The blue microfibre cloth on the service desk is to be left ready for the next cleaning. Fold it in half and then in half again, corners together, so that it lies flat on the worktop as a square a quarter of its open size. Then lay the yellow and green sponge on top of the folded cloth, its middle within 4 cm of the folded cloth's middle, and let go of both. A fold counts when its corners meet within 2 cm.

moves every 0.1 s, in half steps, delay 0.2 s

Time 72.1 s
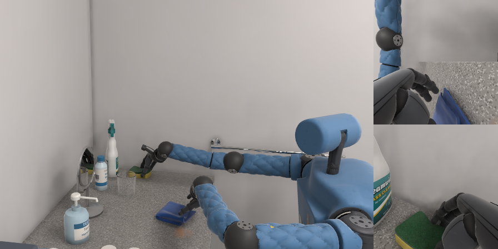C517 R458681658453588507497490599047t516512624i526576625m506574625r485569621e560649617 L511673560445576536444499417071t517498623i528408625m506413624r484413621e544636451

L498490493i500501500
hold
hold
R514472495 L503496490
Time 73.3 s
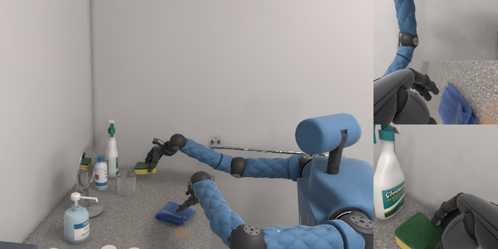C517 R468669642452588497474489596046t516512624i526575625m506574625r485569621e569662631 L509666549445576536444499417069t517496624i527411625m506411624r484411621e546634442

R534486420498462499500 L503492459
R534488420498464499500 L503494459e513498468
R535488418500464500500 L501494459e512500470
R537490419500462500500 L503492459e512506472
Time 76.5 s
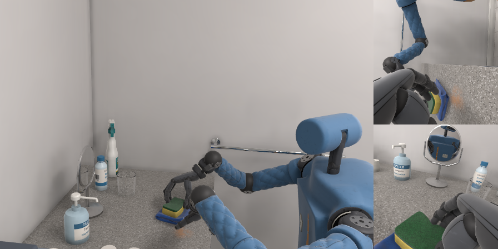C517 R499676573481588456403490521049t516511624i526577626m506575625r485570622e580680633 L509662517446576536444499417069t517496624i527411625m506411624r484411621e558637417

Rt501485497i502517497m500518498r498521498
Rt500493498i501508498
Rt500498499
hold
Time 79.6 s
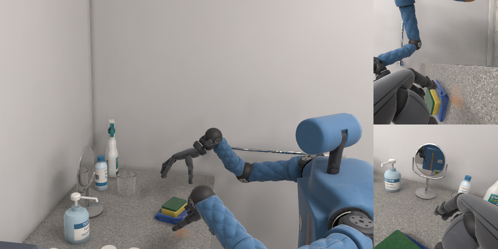C517 R499656585481588456403490521095t517491623i529601625m506603624r482602621e577669638 L509662517446576536444499417071t517513622i529396624m506456575r487460567e558637417

hold
L504500522499500502500t500489502i500504501
L507506543499498502500t500484502i499510501e479490532
L508508554498498501500t500483501i499511500
L506506553497498503500t500488500i499509499
L507508552t500489500i499508499
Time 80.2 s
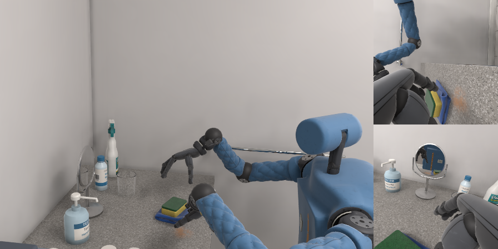C517 R499656585481588457403490521095t517491623i529601625m506603624r482602621e577669638 L509663523445575535445498417055t517501624i528404626m506456575r487460567e556636420

L507508552499498502500t500491500i499511500
L507508552499496504500t500492500i499512500
L509506552t500496500i499512500e480490544
L509506552499498502500i500505500e482488545
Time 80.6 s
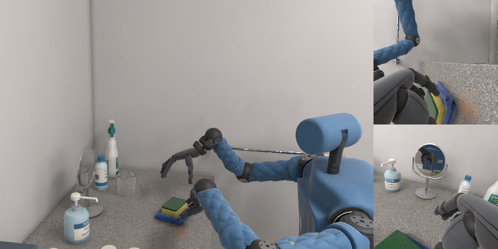C517 R499656585481588457403490521095t517491623i529601625m506603624r482602621e577669638 L510666536442575533446496416033t517487624i527418625m506456575r487460567e550634431

L507508552498498501500i500504500
L507510552t500499500
L507512550499498502500t500497500
L508514548i500504500
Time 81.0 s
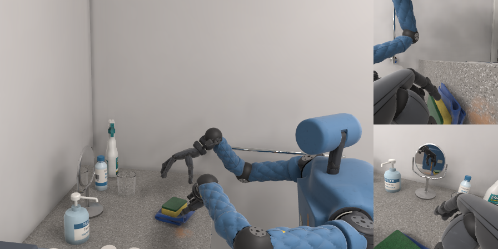C517 R499656585481588457403490521095t517491623i529601625m506603624r482602621e577669638 L511668546441575531447494415028t517485624i526425625m506456575r487460567e548632438

L508516548499500502500t500489499i499511498m500500497r500500498
L510520548t500498500i500502500m500500499r500500499
L508520546i500496500r500501500e492504545
L508518539m500500501r500500501
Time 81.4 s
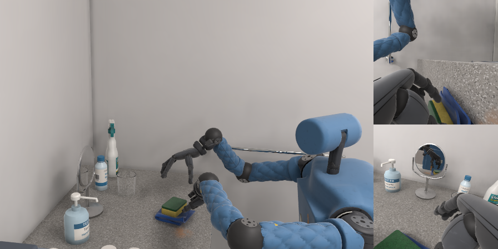C517 R499656585481588457403490521095t517491623i529601625m506603624r482602621e577669638 L512672557441574530448493415019t517479623i525432624m506456574r487459566e545632448

L506512533m500500501
L505508518
hold
hold
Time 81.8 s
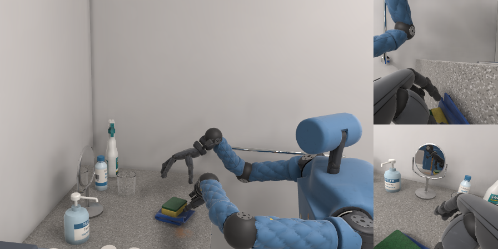C517 R499656585481588456403490521095t517491623i529601625m506603624r482602621e577669638 L513676566441574530448493415024t517481624i526426625m506456575r487460567e543633457

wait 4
L503496497
hold
hold
hold
L499514498498500501500
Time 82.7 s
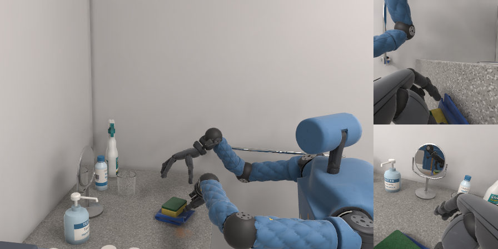C517 R499656585481588456403490521095t517491623i529601625m506603624r482602621e577669638 L513676566440574531448493415024t517481624i526426625m506456575r487460567e543633457

L494528498
L496528499
L499518498502502501500
L501510496507502498500
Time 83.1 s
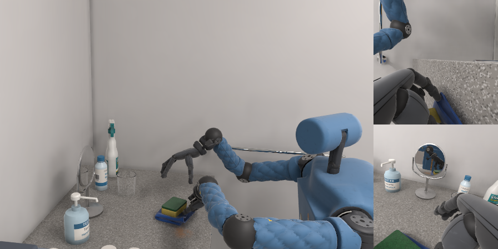C517 R499656585481588456403490521095t517491623i529601625m506603624r482602621e577669638 L512681566440574530448492415024t517481624i526426625m506456575r487460567e543636458

L501506496507500496500
L501504496
Lt500501500
hold
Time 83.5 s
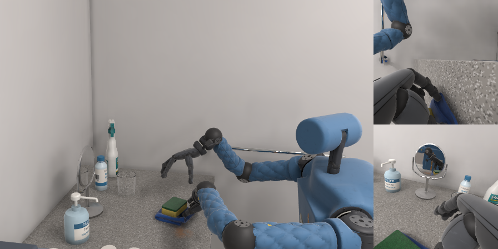C517 R499656585481588456403490521095t517491623i529601625m506603624r482602621e577669638 L512682565442574533447496415024t517481624i526426625m506456575r487460567e543638456

hold
L501504496501498498500t499503500i500497501
L502504494t499505500i500496501
L500502494501498498500t500506500i501495501
L500502494
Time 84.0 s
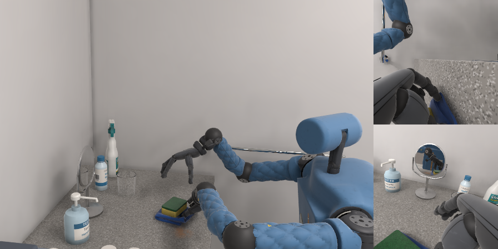C517 R499656585481588456403490521095t517491623i529601625m506603624r482602621e577669638 L512682565442574533448497415024t516482624i526426625m506456575r487460567e543639456

Lt501506500i501493500
L501504496500498500500t501504500i501495500
L500504494t501507500i501492500
Lt501505500i501493500
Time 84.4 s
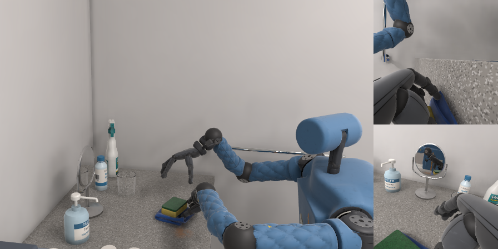C517 R499656585481588456403490521095t517491623i529601625m506603624r482602621e577669638 L511682565442574533448498414031t516487624i526422625m506456575r487460567e543639455

L501502496500500500500t501507499i501491499
L502500494
L505488495t500507499i501491499
L508472494500498500500t501507500i501492499
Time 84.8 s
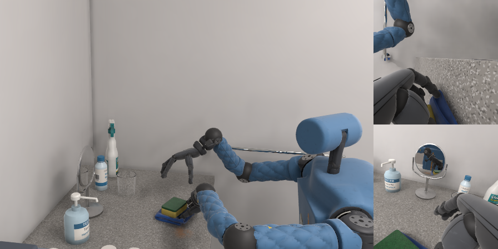C517 R499656585481588456403490521095t517491623i529601625m506603624r482602621e577669638 L511682564442574534449499414038t517491623i527417625m506456575r487460567e543639454

L508452488t500506500i500496500e503472490
L504440476t500502501i500500501e505468483
L495442457t500498501i500503501e507480467
L484450438t500499501i500501501e511492453
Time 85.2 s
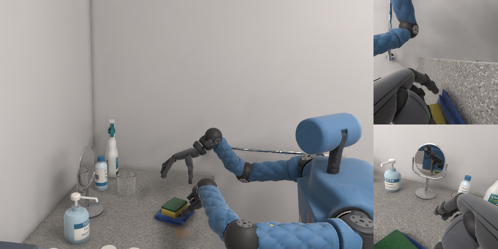C517 R499656585481588456403490521095t517491623i529601625m506603624r482602621e577669638 L511675562442574533450499414050t517498623i528409624m506456575r487460567e544636453

L478464421e516500442
L478474421
L487488449
Li500501500
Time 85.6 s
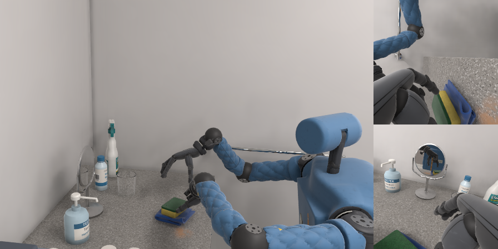C517 R499656585481588456403490521095t517491623i529601625m506603624r482602621e577669638 L508666548442574533450499414048t517498624i528410625m506456575r487460567e546632442

hold
hold
hold
hold
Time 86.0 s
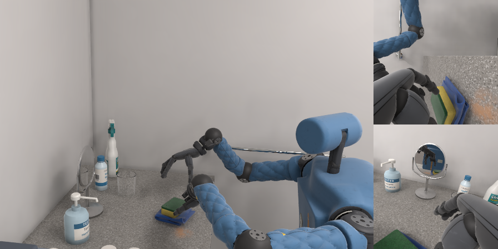C517 R499656585481588456403490521095t517491623i529601625m506603624r482602621e577669638 L506665544442574533449499414048t517498624i527410625m506456575r487460567e548633437

hold
hold
hold
hold
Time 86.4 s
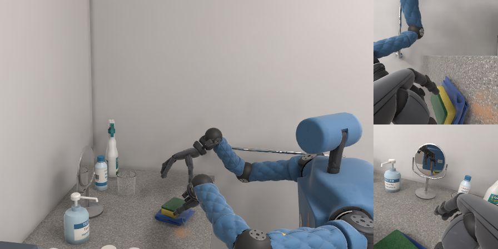C517 R499656585481588456403490521095t517491623i529601625m506603624r482602621e577669638 L506665544442574533450499414048t517498624i527411625m506456575r487460567e548633437

hold
hold
hold
hold
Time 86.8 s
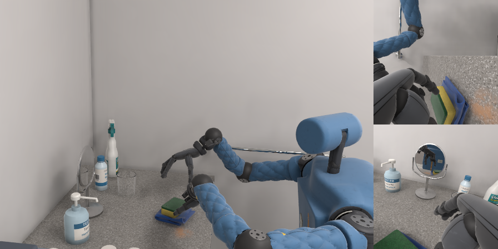C517 R499656585481588456403490521095t517491623i529601625m506603624r482602621e577669638 L506665544442574533450499414048t517498624i527411625m506456575r487460567e548633437

done
